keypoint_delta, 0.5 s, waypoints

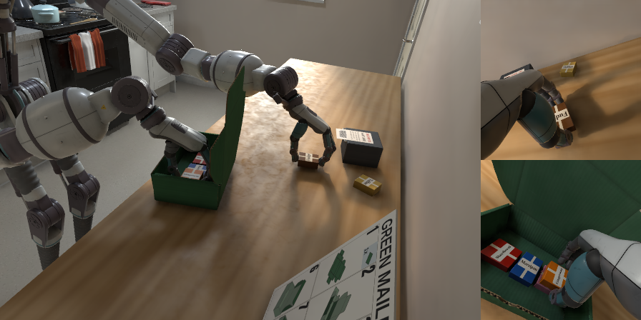R -94 510 744, 7 100 -1, 98 -7 -17, 60, tips 21 18 153, 30 98 155, 6 98 155. L 254 539 914, -1 97 -23, -98 4 20, 60, tips 21 -15 153, 30 -97 155, 6 -95 155. Base. Camera 1416, 4 52 85, 100 -7 0

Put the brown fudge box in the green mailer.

R485430491505500498496501500t500500500i500500500m499500500 L460449559517499497481501504t501483498i500512499m500505500 B500500500
